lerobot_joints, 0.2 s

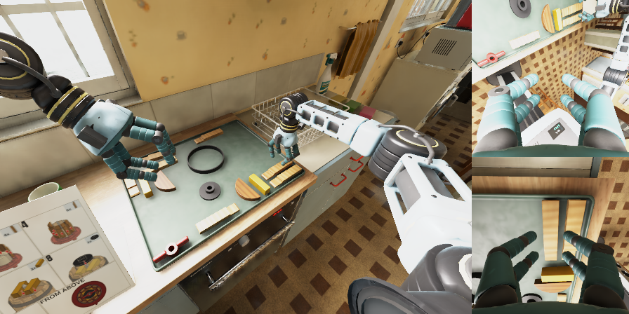R joints 77 51 -81 66 -97 85 -2, 562 -385 988, 0 0 -100, -96 -28 0, 39, tips 19 -28 131, 19 27 131, -19 27 131, -19 -27 131. L joints 115 40 -97 99 -40 71 -39, 419 15 1241, -19 -60 -78, 0 -79 61, 34, tips 19 25 131, 19 -25 131, -19 -25 131, -19 25 131. Torso joints 791. Base. Head -21 44. Camera 131 -30 1495, 67 -26 -69, -36 -93 0
{"right_j1.pos": 76.7, "right_j2.pos": 51.5, "right_j3.pos": -81.2, "right_j4.pos": 66.1, "right_j5.pos": -96.7, "right_j6.pos": 84.9, "right_j7.pos": -1.8, "right_grip.pos": 35, "right_thumb_x.pos": 18.6, "right_thumb_y.pos": -27.7, "right_thumb_z.pos": 131.0, "right_index_x.pos": 18.6, "right_index_y.pos": 27.1, "right_index_z.pos": 131.3, "right_middle_x.pos": -18.6, "right_middle_y.pos": 27.3, "right_middle_z.pos": 130.9, "right_ring_x.pos": -18.6, "right_ring_y.pos": -27.2, "right_ring_z.pos": 131.3, "left_j1.pos": 115.0, "left_j2.pos": 40.1, "left_j3.pos": -97.3, "left_j4.pos": 98.9, "left_j5.pos": -39.6, "left_j6.pos": 70.9, "left_j7.pos": -39.1, "left_grip.pos": 30, "left_thumb_x.pos": 19.0, "left_thumb_y.pos": 24.6, "left_thumb_z.pos": 131.4, "left_index_x.pos": 18.6, "left_index_y.pos": -25.3, "left_index_z.pos": 131.2, "left_middle_x.pos": -18.6, "left_middle_y.pos": -24.7, "left_middle_z.pos": 131.2, "left_ring_x.pos": -18.6, "left_ring_y.pos": 24.9, "left_ring_z.pos": 131.2, "t1.pos": 791.3, "forward.pos": 0.0, "left.pos": 0.0, "turn_left.pos": 0.0, "pan.pos": -20.9, "tilt.pos": 43.8}

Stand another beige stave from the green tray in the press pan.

{"right_j1.pos": 75.2, "right_j2.pos": 50.4, "right_j3.pos": -81.6, "right_j4.pos": 64.3, "right_j5.pos": -96.9, "right_j6.pos": 83.0, "right_j7.pos": -2.5, "right_grip.pos": 35, "right_thumb_x.pos": 18.5, "right_thumb_y.pos": -27.5, "right_thumb_z.pos": 131.4, "right_index_x.pos": 18.6, "right_index_y.pos": 27.4, "right_index_z.pos": 131.4, "right_middle_x.pos": -18.6, "right_middle_y.pos": 27.3, "right_middle_z.pos": 131.5, "right_ring_x.pos": -18.6, "right_ring_y.pos": -27.5, "right_ring_z.pos": 131.5, "left_j1.pos": 115.0, "left_j2.pos": 40.1, "left_j3.pos": -97.3, "left_j4.pos": 98.8, "left_j5.pos": -39.6, "left_j6.pos": 70.9, "left_j7.pos": -39.1, "left_grip.pos": 30, "left_thumb_x.pos": 19.0, "left_thumb_y.pos": 24.7, "left_thumb_z.pos": 131.4, "left_index_x.pos": 18.6, "left_index_y.pos": -25.3, "left_index_z.pos": 131.2, "left_middle_x.pos": -18.6, "left_middle_y.pos": -24.8, "left_middle_z.pos": 131.1, "left_ring_x.pos": -18.6, "left_ring_y.pos": 24.9, "left_ring_z.pos": 131.2, "t1.pos": 791.3, "forward.pos": 0.0, "left.pos": 0.0, "turn_left.pos": 0.0, "pan.pos": -20.9, "tilt.pos": 43.8}
